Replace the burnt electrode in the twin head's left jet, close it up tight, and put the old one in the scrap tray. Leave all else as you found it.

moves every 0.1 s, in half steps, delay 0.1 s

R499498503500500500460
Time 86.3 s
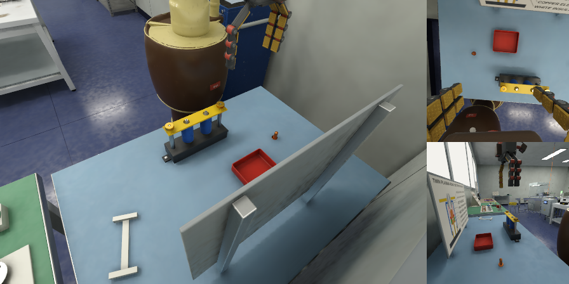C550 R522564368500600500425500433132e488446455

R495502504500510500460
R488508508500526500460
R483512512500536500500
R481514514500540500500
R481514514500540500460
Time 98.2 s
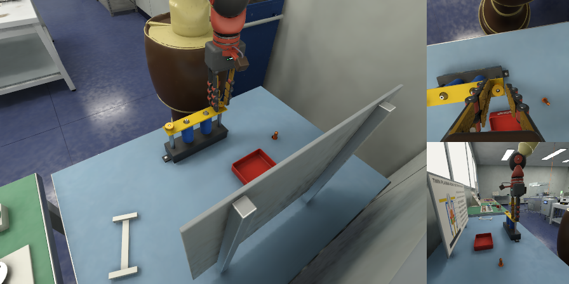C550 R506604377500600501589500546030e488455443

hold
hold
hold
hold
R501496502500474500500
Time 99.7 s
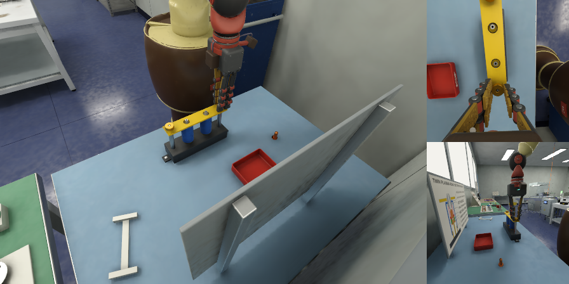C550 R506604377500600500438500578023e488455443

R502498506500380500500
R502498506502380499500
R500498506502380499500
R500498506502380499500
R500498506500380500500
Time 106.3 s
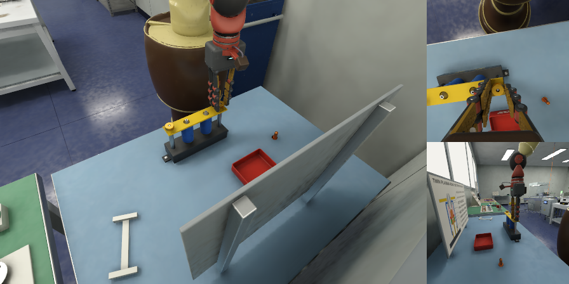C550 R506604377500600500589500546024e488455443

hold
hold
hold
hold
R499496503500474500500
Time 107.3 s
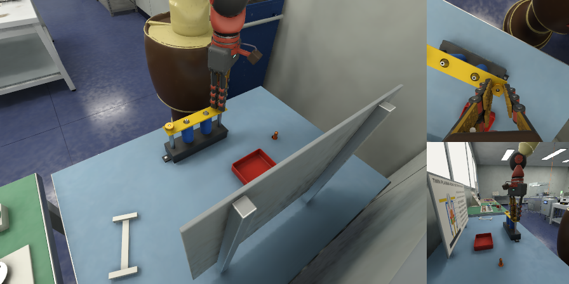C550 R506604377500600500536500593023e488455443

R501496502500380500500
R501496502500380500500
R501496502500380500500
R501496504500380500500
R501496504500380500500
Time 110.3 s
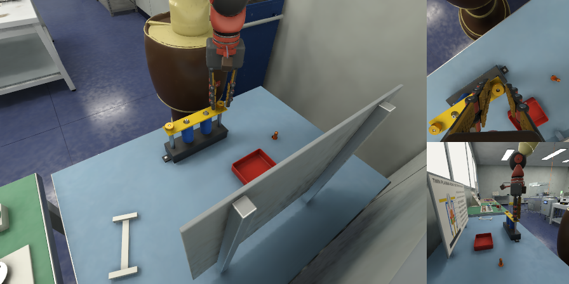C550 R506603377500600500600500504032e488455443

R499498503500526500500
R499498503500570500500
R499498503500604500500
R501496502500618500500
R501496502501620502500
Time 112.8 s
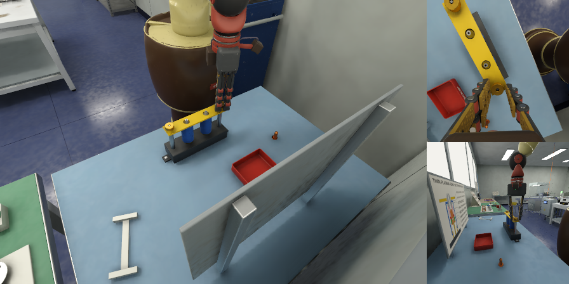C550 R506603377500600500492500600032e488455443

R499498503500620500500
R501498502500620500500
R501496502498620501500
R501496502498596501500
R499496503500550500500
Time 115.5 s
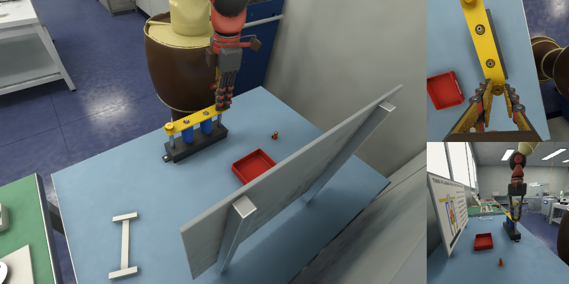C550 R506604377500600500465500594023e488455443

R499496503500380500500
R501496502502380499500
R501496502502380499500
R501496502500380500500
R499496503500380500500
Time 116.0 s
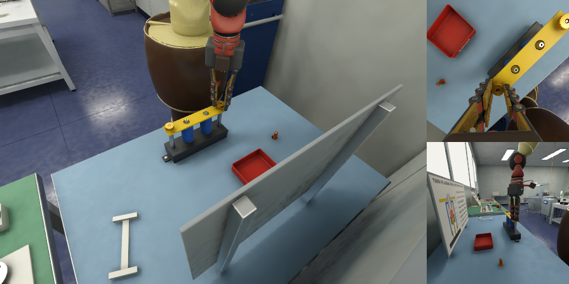C550 R506603377500600500401500517023e488455443

R499496503500380500500
R499496504500380500500
R499496504500380500500
R499496504500380500500
R499496504500378500500
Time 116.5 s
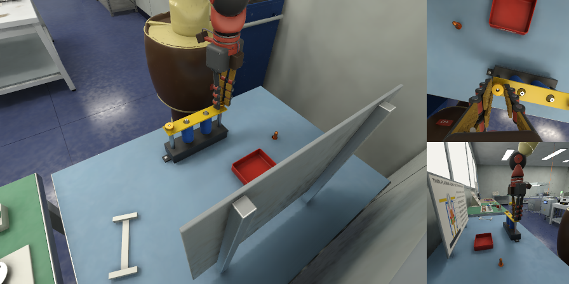C550 R506603377500600500444500417023e488455443

R499496504500378500500
R499496504500380500500
R499496504500380500500
R499496504500380500500
R499496503502380499500
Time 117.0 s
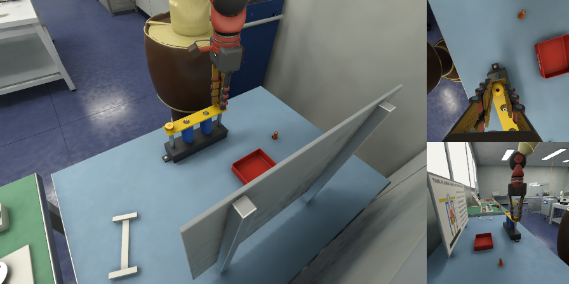C550 R506603377500600500544500410023e488455443

R499496503500380500500
R499496503500380500500
R499496503500388500515
R499496503500426500509
R499496503500468500500
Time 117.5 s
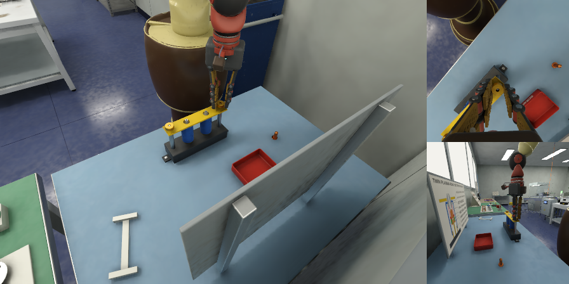C550 R507603377500600500600500490023e488455443

hold
hold
hold
R501498502500508500500
R501498502500546500500
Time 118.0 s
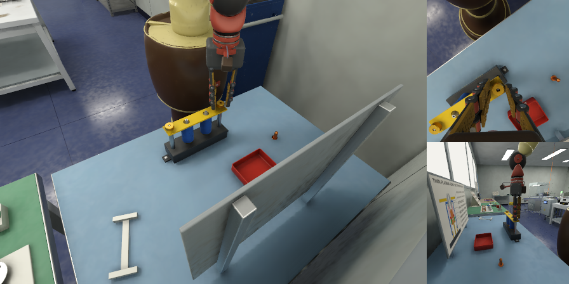C550 R506603377500600500600500505032e488455443

R499498503498590501500
R499496503498616501500
R499496503500620500500
R501496502500620500500
R501498502500620500500
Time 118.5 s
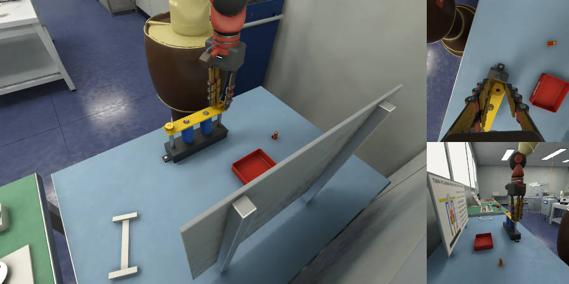C550 R506603377500600500578500438032e488455443

R501498502500620500500
R499496503500620500500
R499496503500620500500
R499496503501620502500
R499498503501620502500
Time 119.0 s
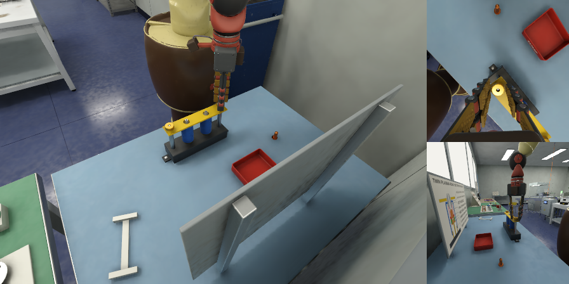C550 R506603377500600500496500400032e488455443

R501498502500620500500
R499498503498620501500
R499496503498620501500
R499496503500620500500
R501496502500620500500
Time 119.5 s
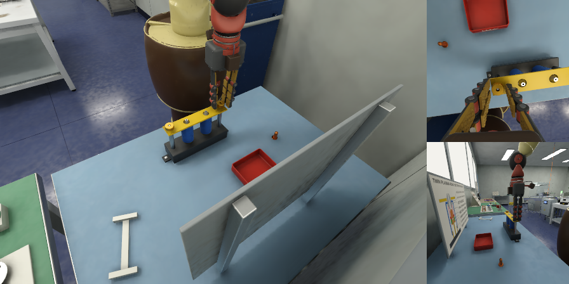C550 R506603377500600500407500462032e488455443

R499496503500620500500
R501496502500620500500
R499496503500620500500
R499498503498620501500
R499498503498620501500
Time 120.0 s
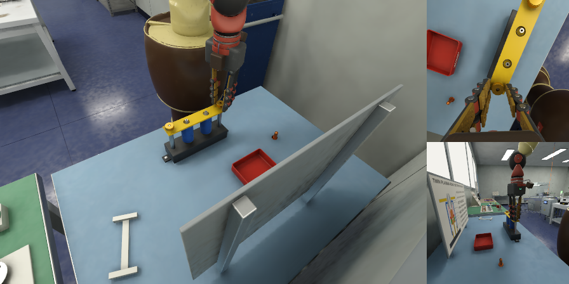C550 R506603377500600501421500561032e488455443

R501498502500620500500
R501496502500620500500
R499496503500620500500
R499496503498620501500
R499496503498620501500
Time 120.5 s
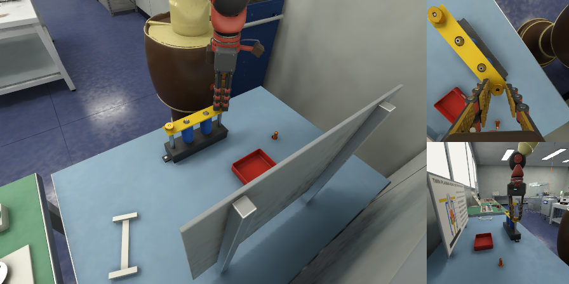C550 R506603377500600500513500599032e488455443

R501498502500620500500
R501498502500612500500
R501498502500574500500
R499496503
R499496503
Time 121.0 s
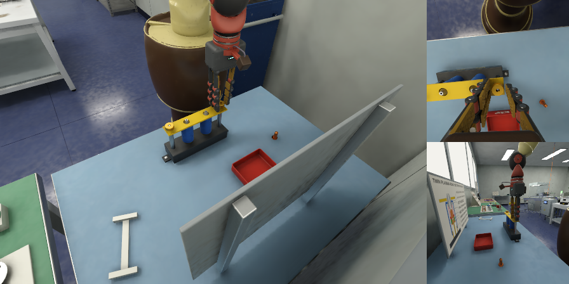C550 R507603377500600500587500549032e488455443

hold
hold
R501498502500500500482
Re503494491
hold
R499496503
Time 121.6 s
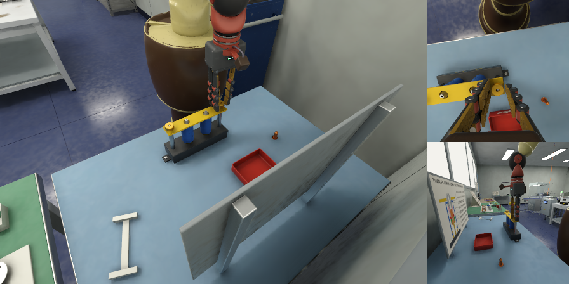C550 R507603377500600500588500547032e488455443

hold
hold
hold
hold
hold
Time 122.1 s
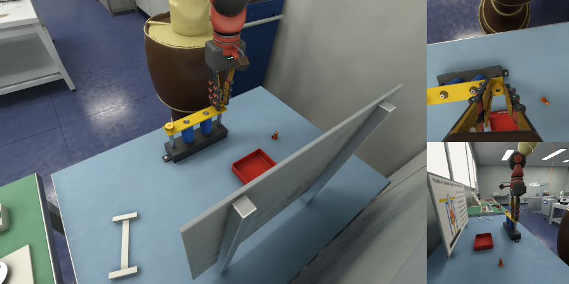C550 R506603377500600500588500547024e488455443

hold
R499498503498478501500
R499498503500438500500
R499498503500404500500
R499498503500392500500
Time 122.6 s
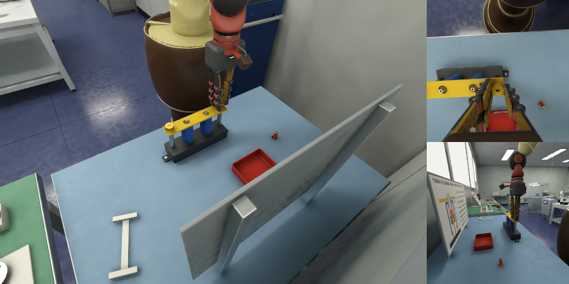C550 R506603377500600500583500555023e488455443

R501498502500390500500
R501498502500390500500
R501498502500390500500
R501498502500390500500
R501498502500390500500
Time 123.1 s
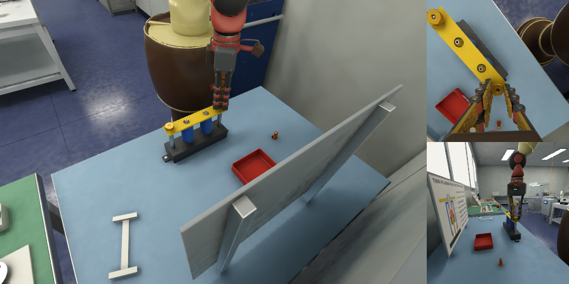C550 R506603377500600500496500600023e488455443

R501498502500390500500
R501498502502390499500
R501498502502390499500
R501498502502392499500
R501498504500392500500
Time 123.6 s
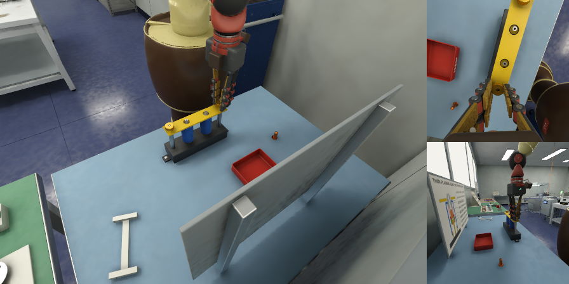C550 R506603377500600500421500562023e488455443

R499496504500390500500
R499496504500390500500
R499496504502390499500
R499494504502390499500
R499494504502390499500
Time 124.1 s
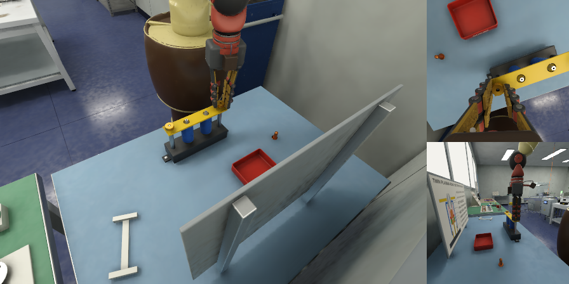C550 R506603377500600500407500463023e488455443

R499492504500390500500
R499492504500390500500
R499492503502392499500
R501494502502414499500
R501496502500454500500
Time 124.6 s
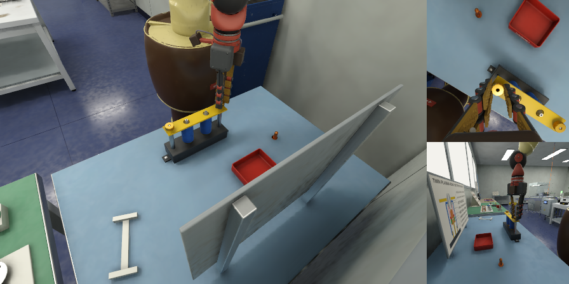C550 R506602377500600500476500403023e488454444

hold
hold
R499496503500500500500
hold
hold
R499482503
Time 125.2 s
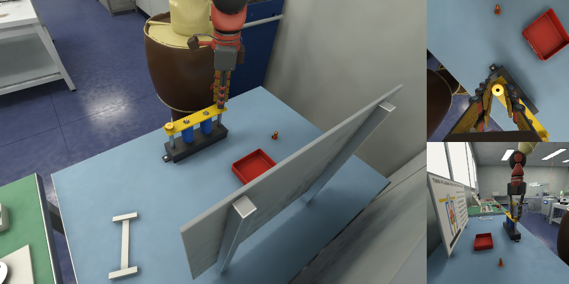C550 R506602377500600500497500400023e488454444

R499468503
R499458503
R501460502
R501474502
hold
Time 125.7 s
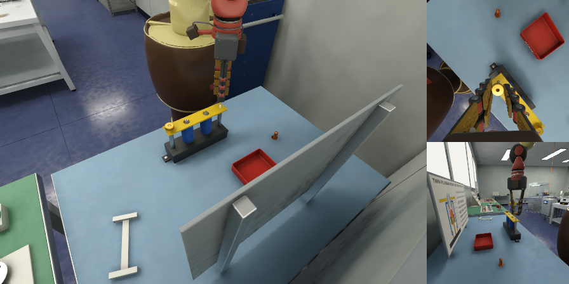C550 R506595377500600500496500400023e487452448

hold
hold
R499496503
R501496510
R508498525
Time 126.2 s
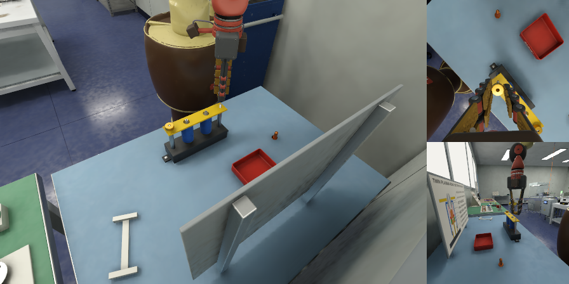C550 R506595377500600500496500400023e487452448

R514500538498508501500
R519500547498524501500
R522500552500536500500
R522500552501540497500
R520506550501540497500
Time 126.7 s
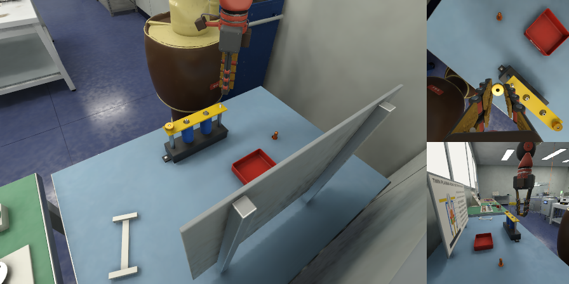C550 R511595387499600499479499402023e487450454

R517514547502542499500
R515524541500542500500
R513532536500542500500
R511540528499540498500
R507544521499540498500
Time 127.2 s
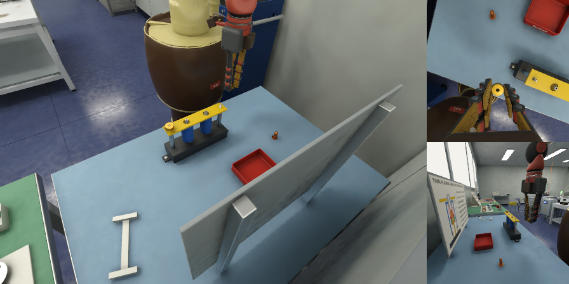C550 R515602397499600500445499416023e489450457

R502548514499542498500
R500550506500542500500
R499550503500540500500
R498550501500540500500
R499550503499540498500
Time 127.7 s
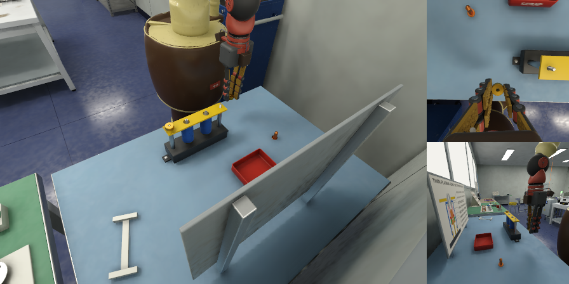C550 R516615399499600500420499441023e493455449

R499550503499542498500
R499550503499542498500
R499550503500542500500
R498546501498532501500
R499542503
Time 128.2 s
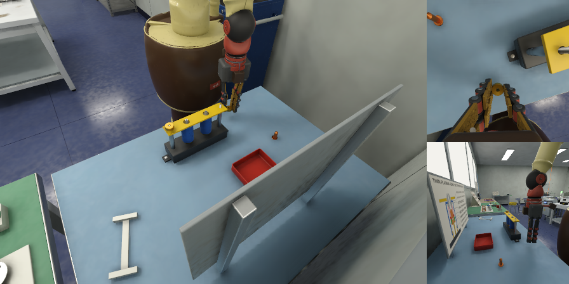C550 R516628399500600501404500473023e498463439

R499534503
R498524501499500498500
R498514501
hold
hold
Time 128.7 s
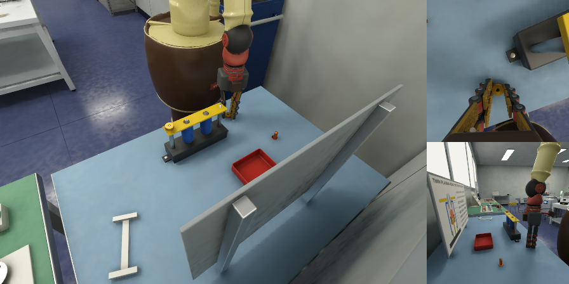C550 R516635399500600500403500477023e500469433

R499500503500500500515
R499500503500500500514
hold
hold
hold
hold
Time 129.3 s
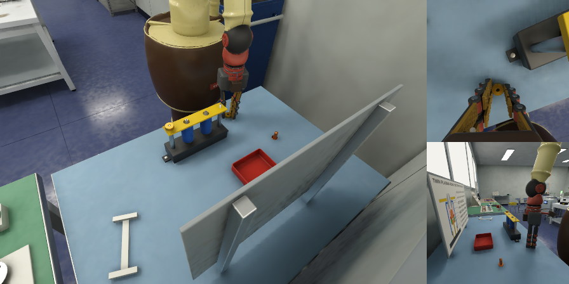C550 R516636399500600500403500477026e501469433

hold
hold
hold
hold
R498480501
R498460501500502500500
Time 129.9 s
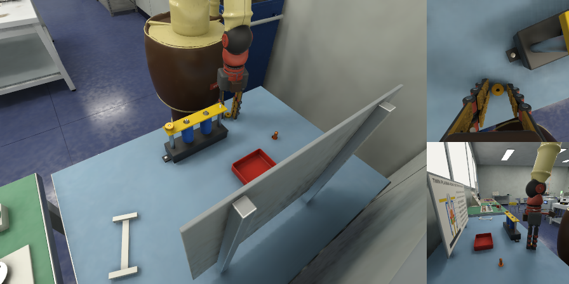C550 R516636399500600500403500477037e501469433

R500434500498516501500
R499420503500530500500
R500408500500538500500
R498406501500540500500
R497406499500540500500
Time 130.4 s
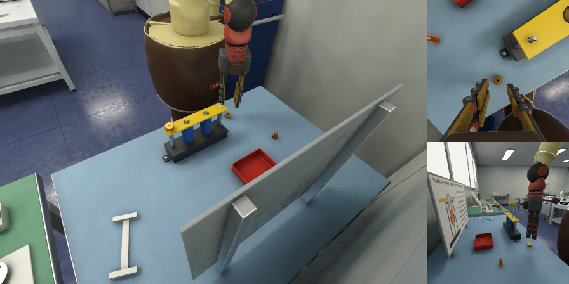C550 R516618399500600499400500497037e495459445

R494408495502540499500
R481416481503540501500
R467426466503540501500
R451448450503540501500
R439470439500540500500
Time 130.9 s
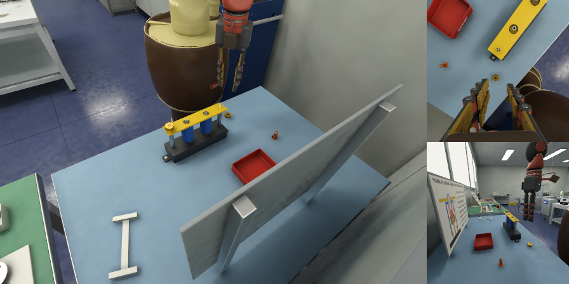C550 R512597395500600499405500531037e487450458

R434490435500540500500
R433498433501540502500
R433502433501540502500
R434504435499540503500
R434504435499540503500
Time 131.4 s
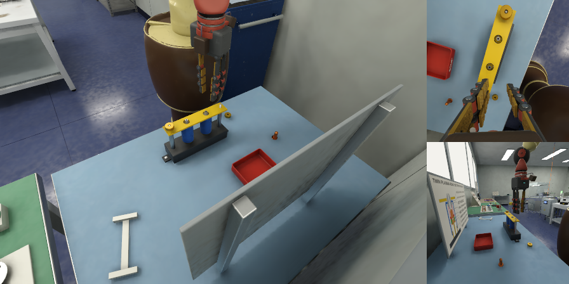C550 R496596378501600501421500561037e483451451

R434504435499540503500
R434504435498540501500
R436504436498538501500
R436504436499538503500
R439504439499540503500
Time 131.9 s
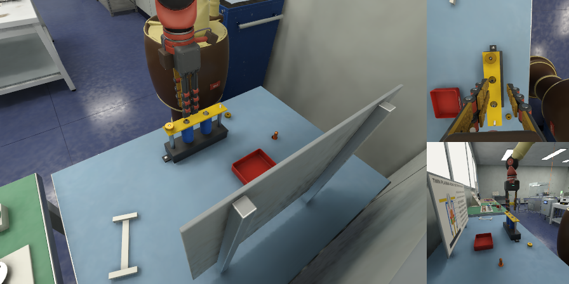C550 R479597362501600500446500584037e478455439

R452502452499540503500
R467500468498536501500
R483498484498524501500
hold
hold
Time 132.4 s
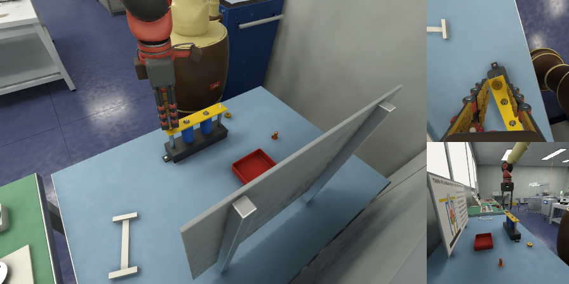C550 R470598352501600501472500596037e474459431

hold
R501496502
R501504502
R501518502
R501528502
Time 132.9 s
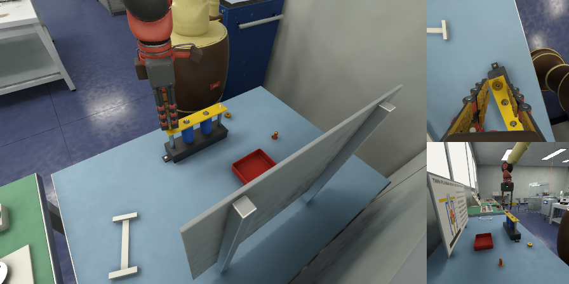C550 R470599352500600500472500596037e474459430

R501528502
R501518502
R501506504
R501498502498500501500
hold
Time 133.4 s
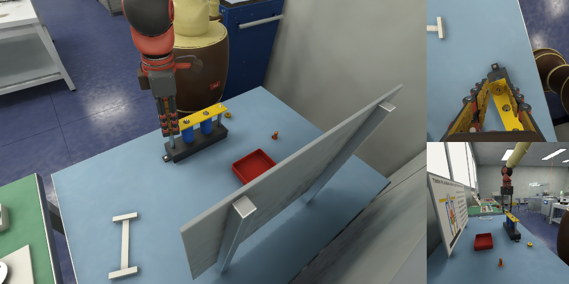C550 R470604352500600500472500596037e474462427

R501496504500500500477
hold
hold
R499496503
hold
hold
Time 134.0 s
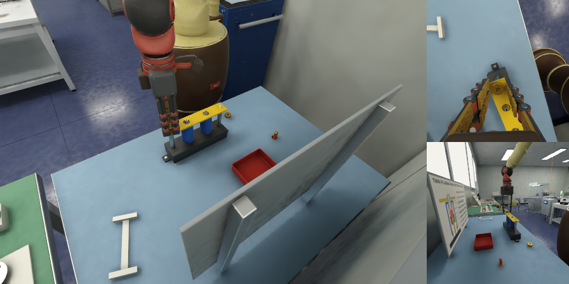C550 R470604352500600500472500596033e474462427

hold
hold
hold
hold
hold
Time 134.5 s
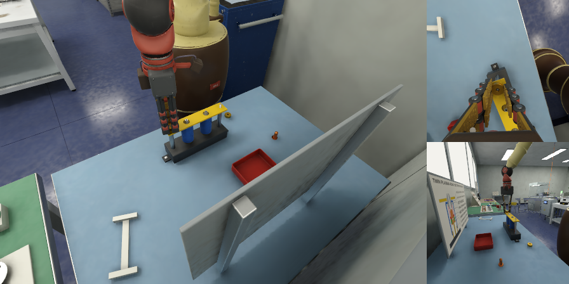C550 R470604352500600500472500596023e474462427

hold
R501496502498454501500
R501496502498408501500
R501496502500382500500
R501496502500382500500
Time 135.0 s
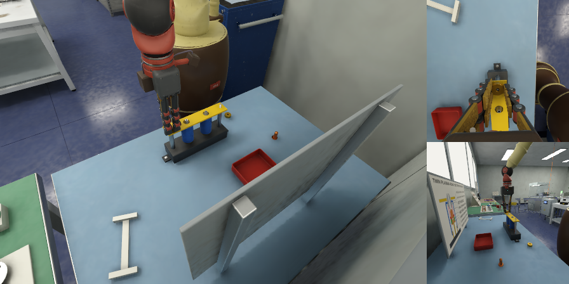C550 R470604352500600500437500577023e474462427

R501496502500380500500
R501496502500380500500
R501496502500380500500
R501496502500380500500
R501496502500380500500
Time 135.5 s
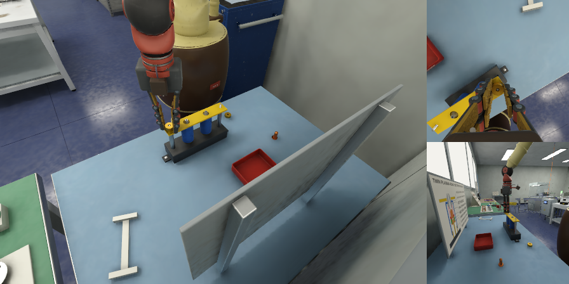C550 R470604352500600500401500485023e474462427

R501496502500380500500
R501496502500380500500
R501496502500380500500
R501496504500382500500
R501496504500382500500
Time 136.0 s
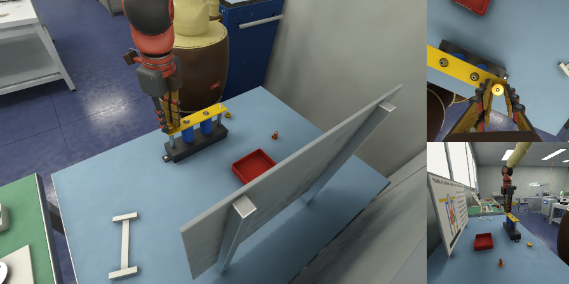C550 R470604352500600500463500407023e474462427

R501496504500380500500
R501496504500380500500
R501496504500380500500
R501496504500380500500
R501496504500380500500
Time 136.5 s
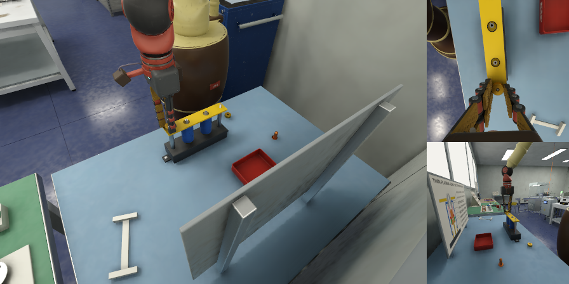C550 R470604352500600500561500421023e474462428

R501496504500388500515
R501496504500426500509
hold
hold
hold
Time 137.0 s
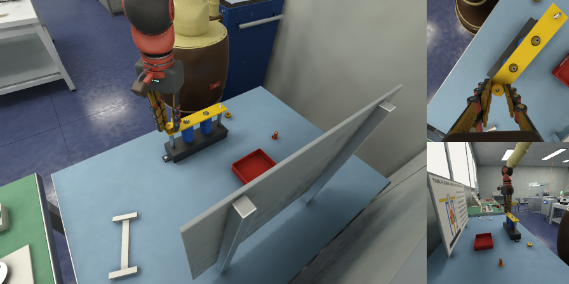C550 R470604352500600500596500473031e474462428

hold
R499496503500508500500
R499496503500546500500
R499496503500588500500
R501498502500614500500
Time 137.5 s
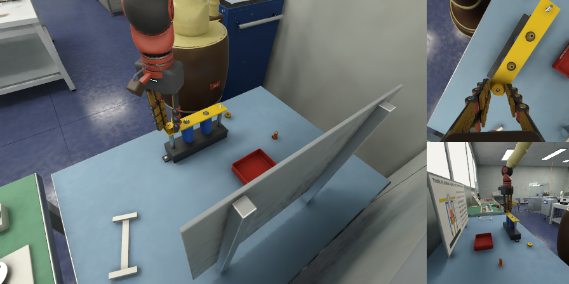C550 R470604352500600500589500455032e474462427

R501498504500620500500
R501496504500620500500
R501496502501620502500
R499496503501620502500
R501498502498620501500
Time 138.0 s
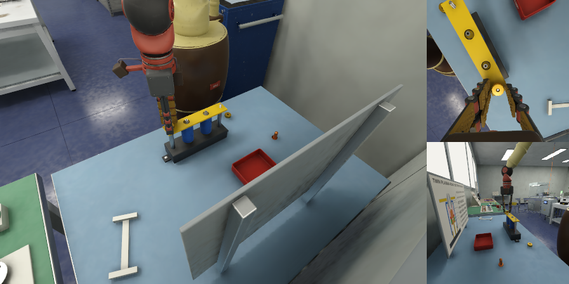C550 R470604352500600500506500400032e474462427

R499496503498620501500
R499496504500620500500
R499496504500620500500
R501496502500620500500
R501496502500620500500
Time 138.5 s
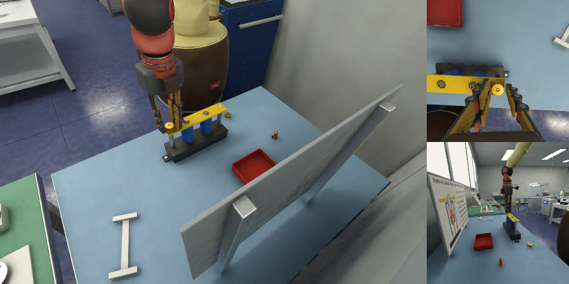C550 R470604352500600500417500444032e474462427

R501496502500620500500
R501498504498620501500
R501496504498620501500
R499496504500620500500
R499496503499620498500
